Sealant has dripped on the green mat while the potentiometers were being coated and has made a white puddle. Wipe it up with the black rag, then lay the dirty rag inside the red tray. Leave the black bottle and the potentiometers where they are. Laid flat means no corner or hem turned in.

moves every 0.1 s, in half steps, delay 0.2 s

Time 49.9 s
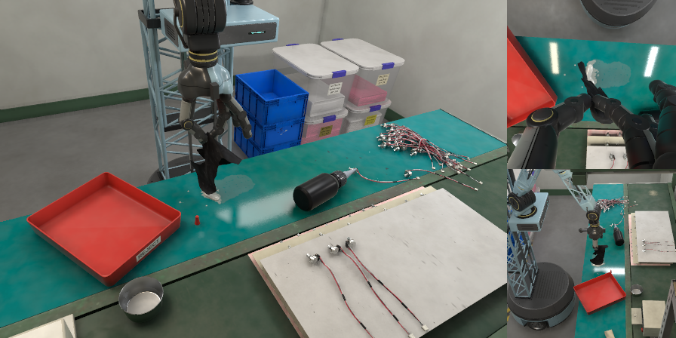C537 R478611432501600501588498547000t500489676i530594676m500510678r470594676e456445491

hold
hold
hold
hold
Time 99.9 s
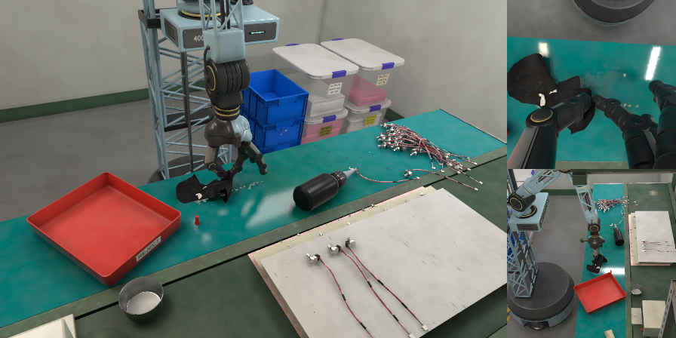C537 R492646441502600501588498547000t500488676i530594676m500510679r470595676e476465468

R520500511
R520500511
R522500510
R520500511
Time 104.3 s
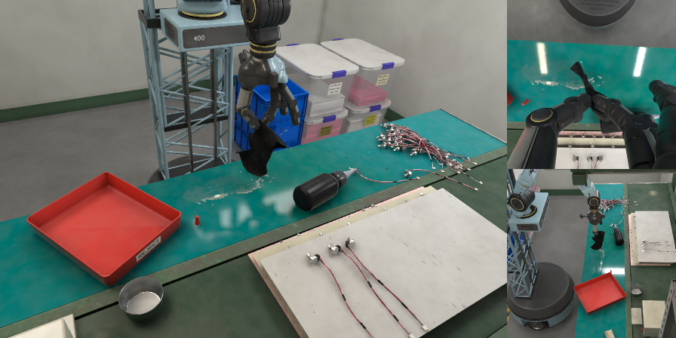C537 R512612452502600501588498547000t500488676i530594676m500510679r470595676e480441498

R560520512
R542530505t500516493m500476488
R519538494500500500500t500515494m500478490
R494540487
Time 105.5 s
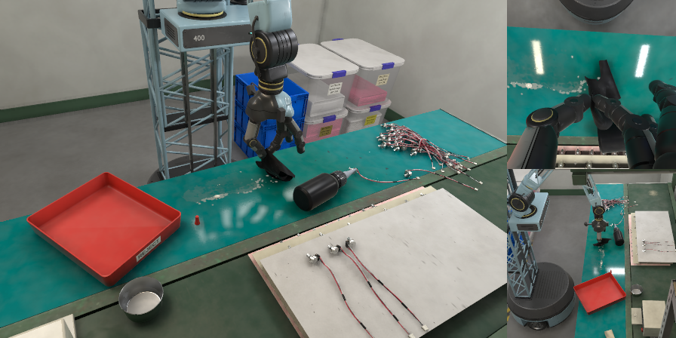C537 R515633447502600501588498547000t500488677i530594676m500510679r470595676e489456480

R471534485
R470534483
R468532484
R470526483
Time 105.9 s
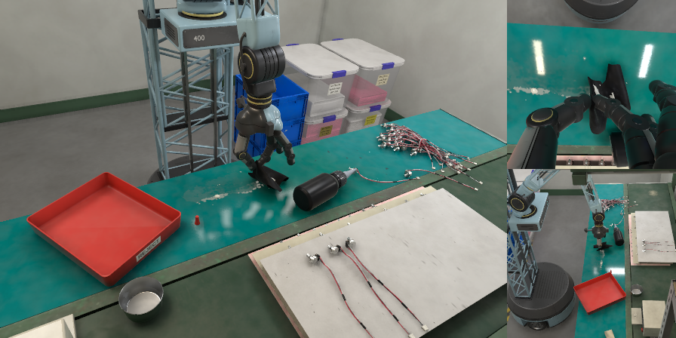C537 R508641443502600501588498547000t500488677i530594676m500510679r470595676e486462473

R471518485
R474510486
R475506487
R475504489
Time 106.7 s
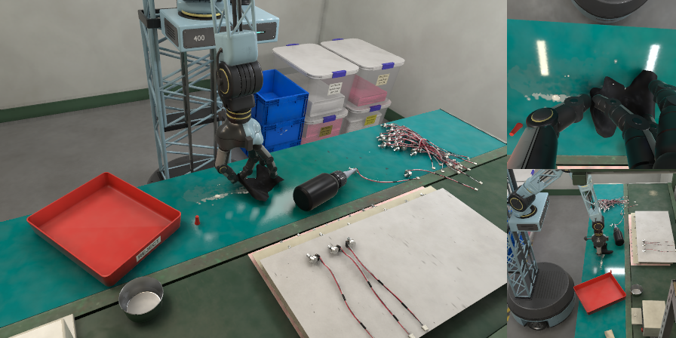C537 R497646437502600501588498547000t500488677i530594676m500510679r470595676e478466467

R475500489
R477500488e488502499
R476500487
R476498487
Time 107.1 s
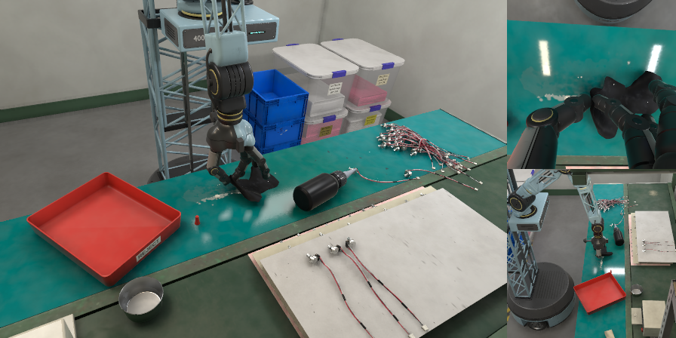C537 R491646435502600501588498547000t500488677i530594676m500510679r470595676e474467467

R475498487
R475500489
R477500488
R477500488
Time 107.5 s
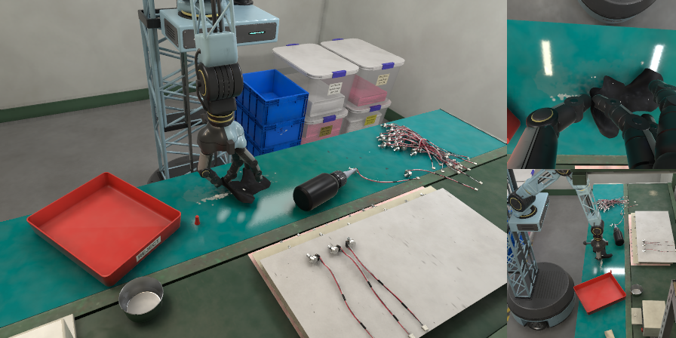C537 R486645432502600501588498547000t500488677i530594676m500510679r470595676e470467466

R477498488
R477498488
R476498487
R476500487
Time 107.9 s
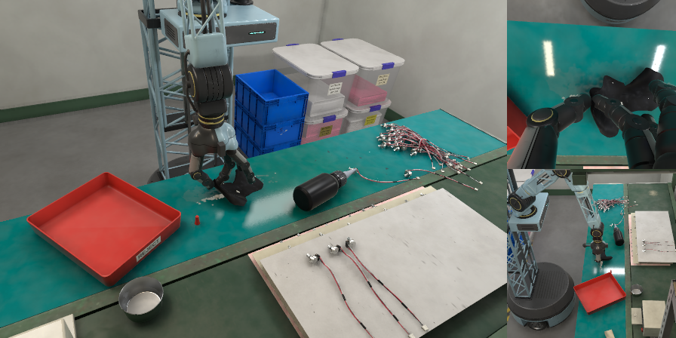C537 R480645429502600501588498547000t500488677i530594676m500510679r470595676e465467465

R477500488
R475500489
R475498489
R475494489
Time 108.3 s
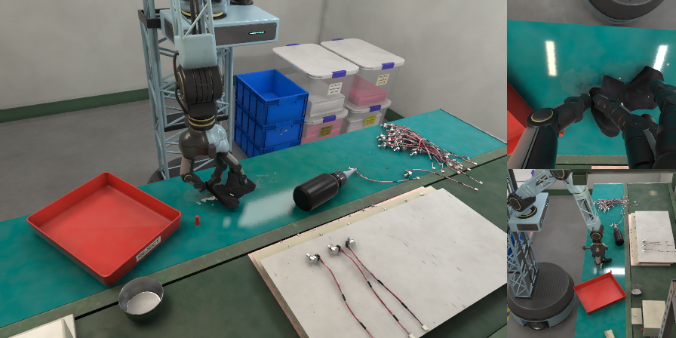C537 R476645427502600501588498547000t500488677i530594676m500510679r470595676e461468465

R477490488
R480484489
R481478491
R485472496
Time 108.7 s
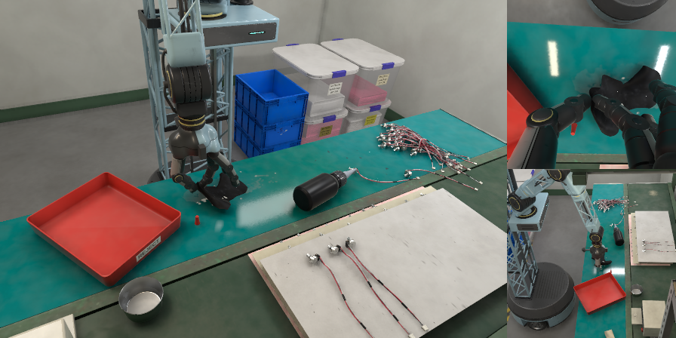C537 R471643424502600501588498547000t500488677i530594676m500510679r470595676e456467466

R488468499
R491466500
R493466499
R495466498
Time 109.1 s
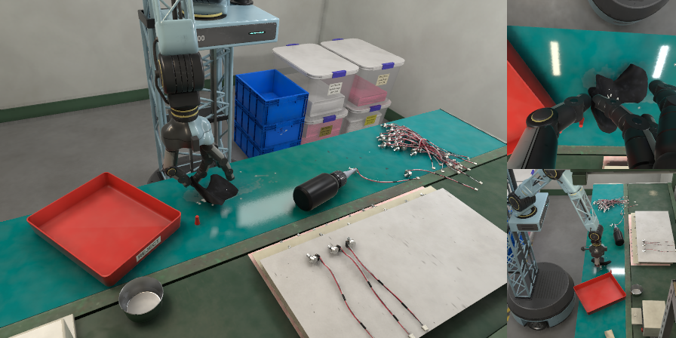C537 R468636424502600501588498547000t500488677i530594676m500510679r470595676e453463470

R495464498
R495458502
R496454502
R499452503
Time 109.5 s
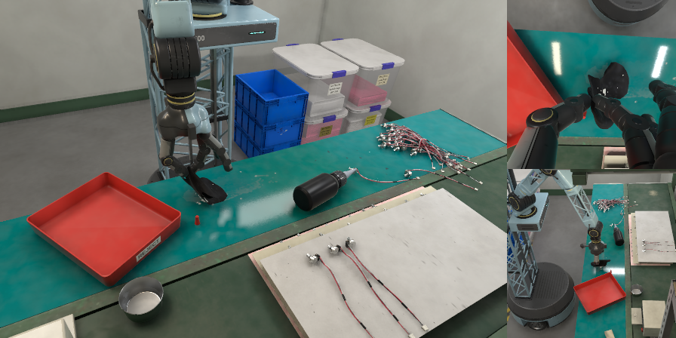C537 R467627424501600501588498547000t500488677i530594676m500510679r470595676e451457476

R499452503
R499452503
R498452501
R498454501
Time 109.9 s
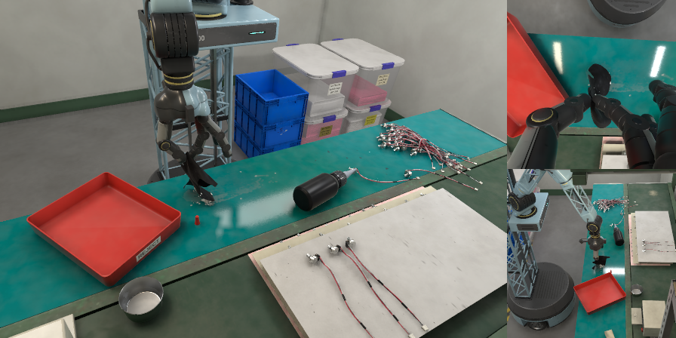C537 R466618424501600501588499547000t500488677i530594676m500510679r470595676e450451483

R499460503
R501476502
hold
R499500498
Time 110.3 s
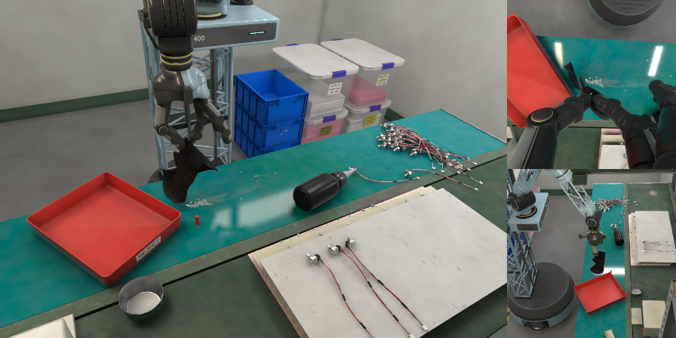C537 R466609424501600501588498547000t500488677i530594676m500510679r470595676e449446489

hold
hold
hold
hold
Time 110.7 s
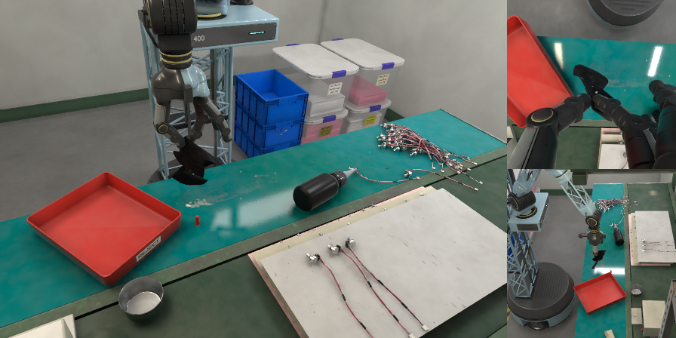C537 R466609424501600501588498547000t500488677i530594676m500510679r470595676e449446489

hold
hold
hold
hold
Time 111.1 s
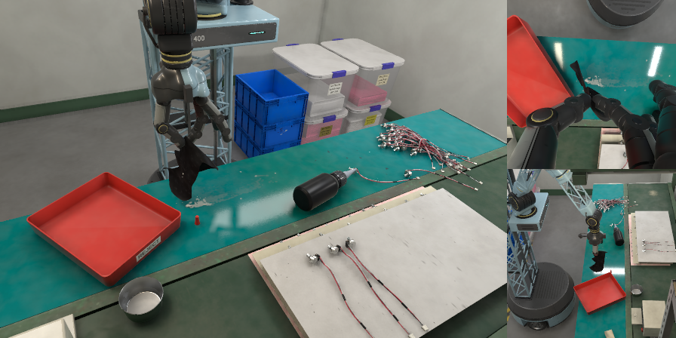C537 R466609424501600501588498547000t500488677i530594676m500510679r470595676e449446489

hold
hold
hold
hold
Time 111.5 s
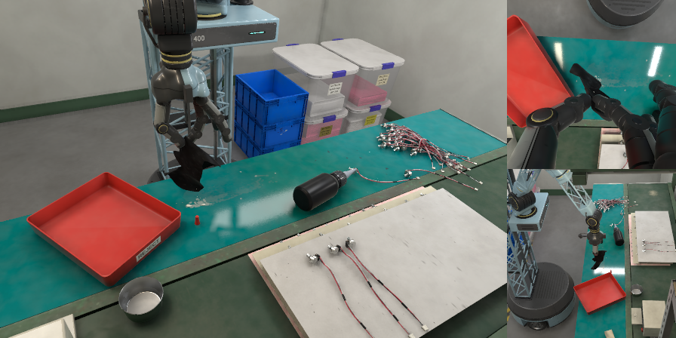C537 R466609424501600501588498547000t500488677i530594676m500510679r470595676e449446489

hold
hold
hold
hold
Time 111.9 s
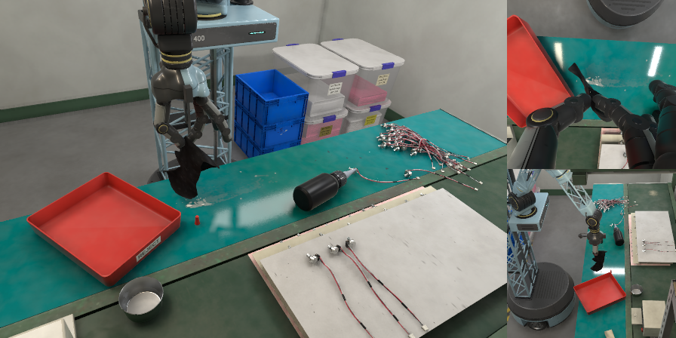C537 R466609424501600501588498547000t500488677i530594676m500510679r470595676e449446489

hold
hold
hold
hold
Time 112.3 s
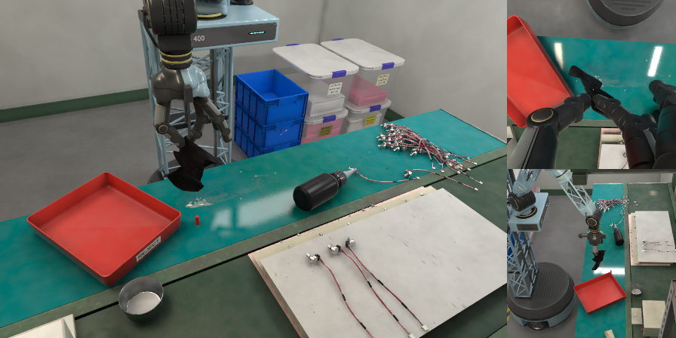C537 R466609424501600501588498547000t500488677i530594676m500510679r470595676e449446489

hold
hold
hold
hold
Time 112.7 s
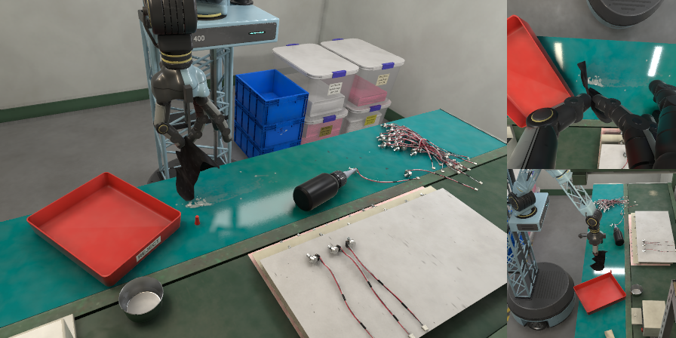C537 R466609424501600501588498547000t500488677i530594676m500510679r470595676e449446489

hold
hold
hold
hold
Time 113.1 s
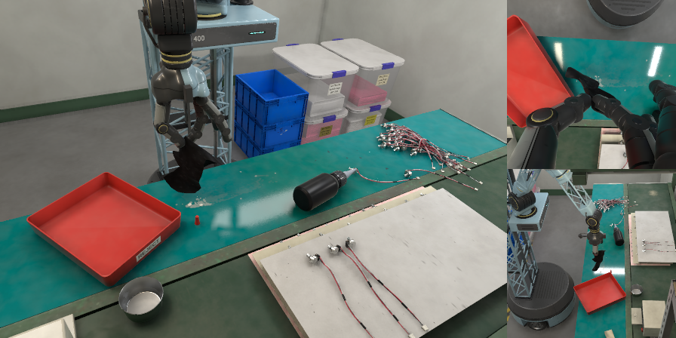C537 R466609424501600501588498547000t500488677i530594676m500510679r470595676e449446489

hold
hold
hold
hold
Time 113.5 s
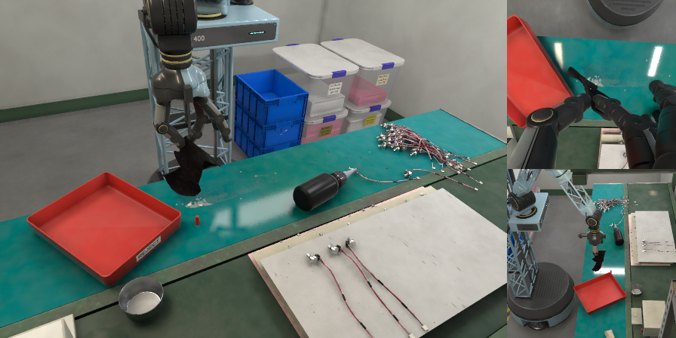C537 R466609424501600501588498547000t500488677i530594676m500510679r470595676e449446489

hold
hold
hold
hold
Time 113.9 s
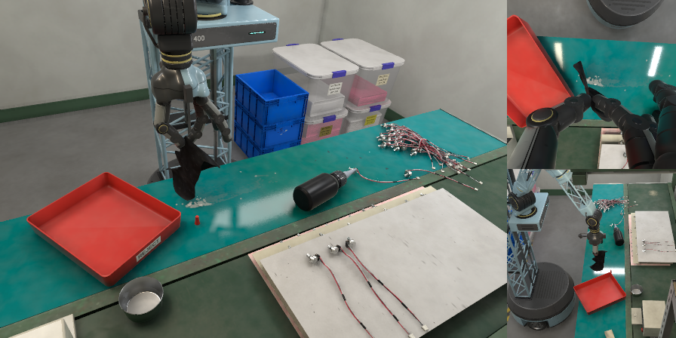C537 R466609424501600501588498547000t500488677i530594676m500510679r470595676e449446489

hold
hold
hold
hold
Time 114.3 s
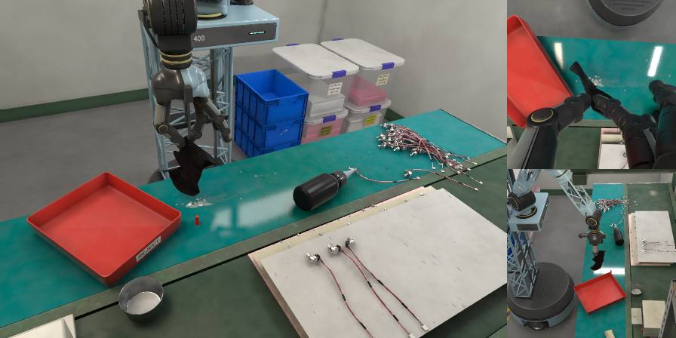C537 R466609424501600501588498547000t500488677i530594676m500510679r470595676e449446489

hold
hold
hold
hold
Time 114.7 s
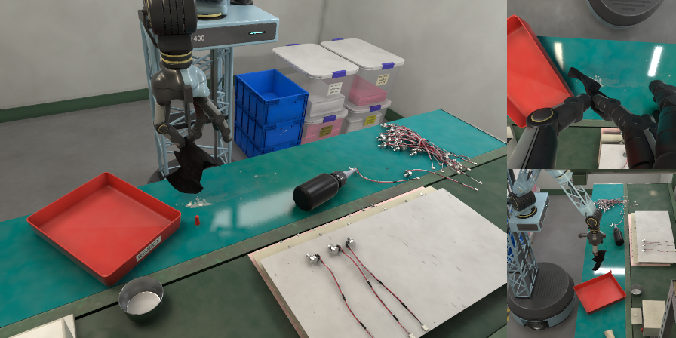C537 R466609424501600501588498547000t500488677i530594676m500510679r470595676e449446489

hold
hold
hold
hold
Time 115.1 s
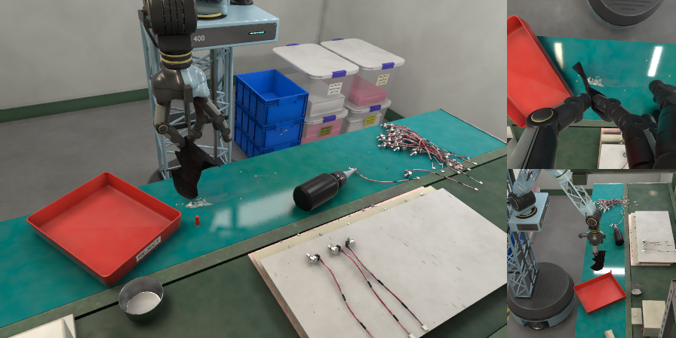C537 R466609424501600501588498547000t500488677i530594676m500510679r470595676e449446489

hold
hold
hold
hold
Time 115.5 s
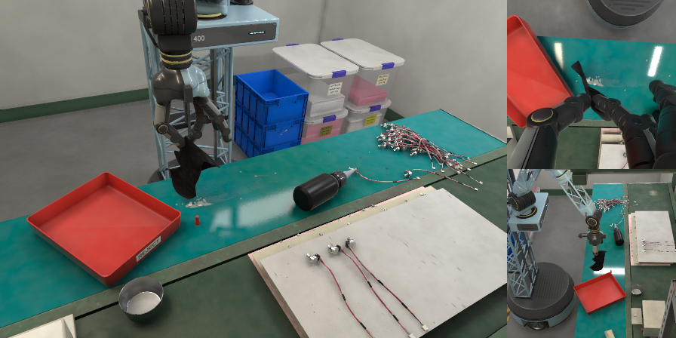C537 R466609424501600501588498547000t500488677i530594676m500510679r470595676e449446489

hold
hold
hold
hold
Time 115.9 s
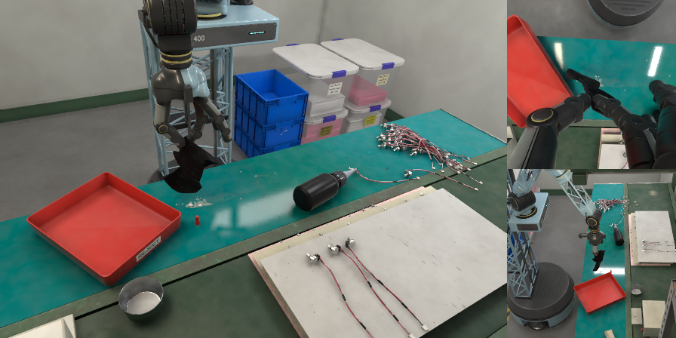C537 R466609424501600501588498547000t500488677i530594676m500510679r470595676e449446489

hold
hold
hold
hold
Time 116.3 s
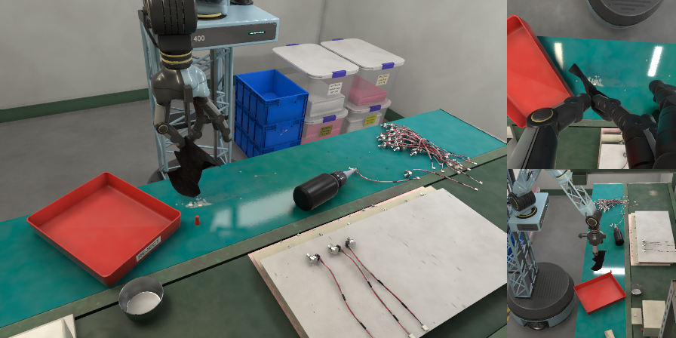C537 R466609424501600501588498547000t500488677i530594676m500510679r470595676e449446489

hold
hold
hold
hold
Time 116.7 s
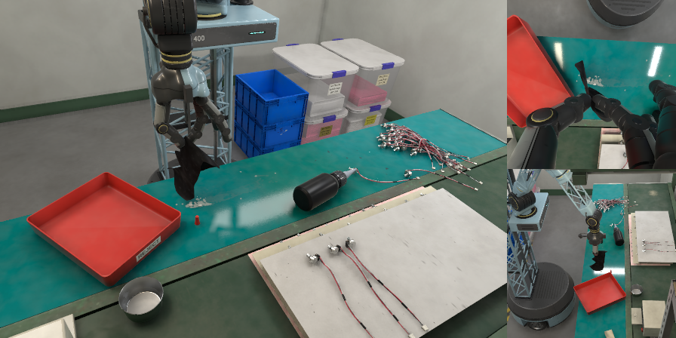C537 R466609424501600501588498547000t500488677i530594676m500510679r470595676e449446489

hold
hold
hold
hold
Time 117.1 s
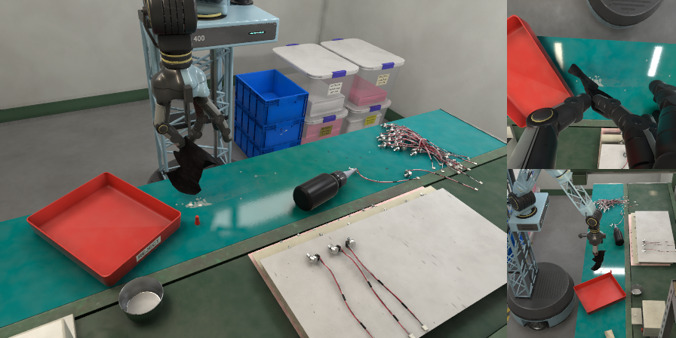C537 R466609424501600501588498547000t500488677i530594676m500510679r470595676e449446489

hold
hold
hold
hold
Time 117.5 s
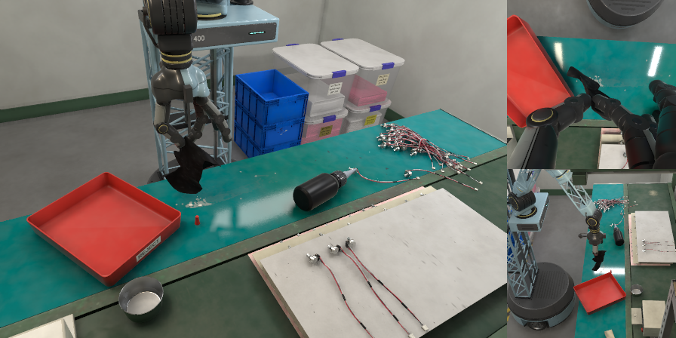C537 R466609424501600501588498547000t500488677i530594676m500510679r470595676e449446489

hold
hold
hold
hold
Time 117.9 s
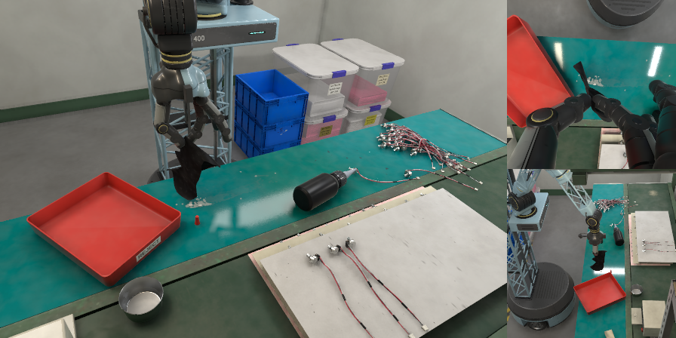C537 R466609424501600501588498547000t500488677i530594676m500510679r470595676e449446489

hold
hold
hold
hold
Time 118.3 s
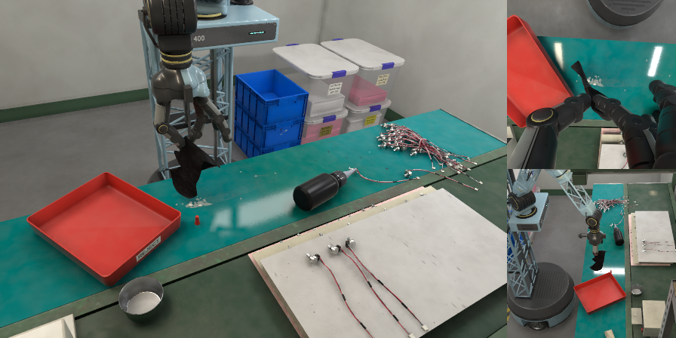C537 R466609424501600501588498547000t500488677i530594676m500510679r470595676e449446489

hold
hold
hold
hold
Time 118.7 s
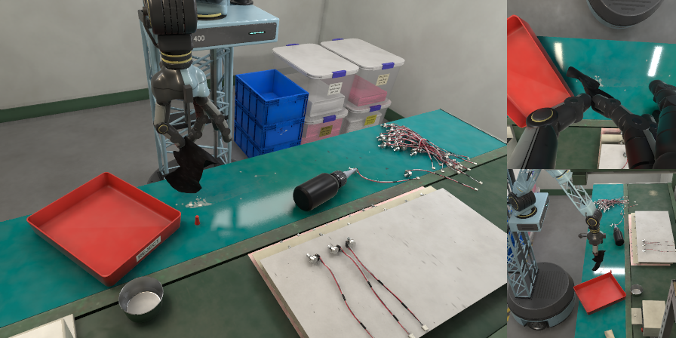C537 R466609424501600501588498547000t500488677i530594676m500510679r470595676e449446489

hold
hold
hold
hold
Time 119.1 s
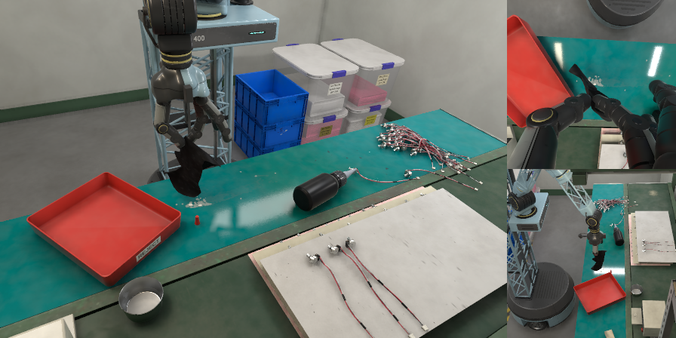C537 R466609424501600501588498547000t500488677i530594676m500510679r470595676e449446489

hold
hold
hold
hold
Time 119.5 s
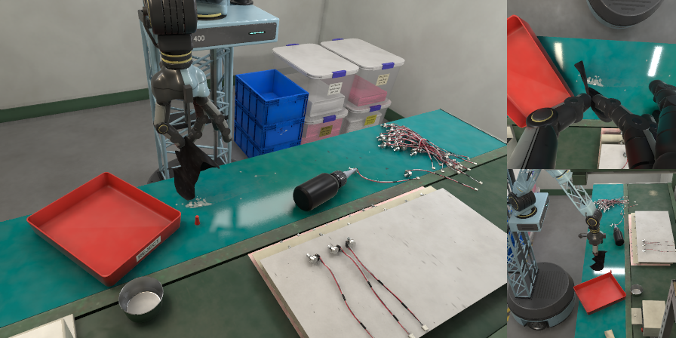C537 R466609424501600501588498547000t500488677i530594676m500510679r470595676e449446489

hold
R485480491500504500500
R470462483499510503500
R459456477499514503500
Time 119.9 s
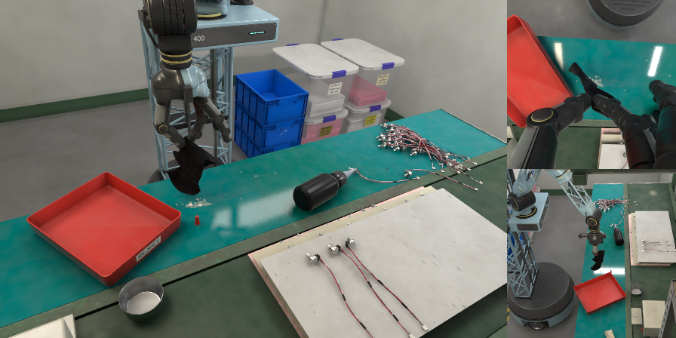C537 R465608423501600501589498546000t500488677i530594676m500510679r470595676e448446490

R451462474501514502500
R436476470500518500500
R425490466500522500500e481506493
R422500467500522500500
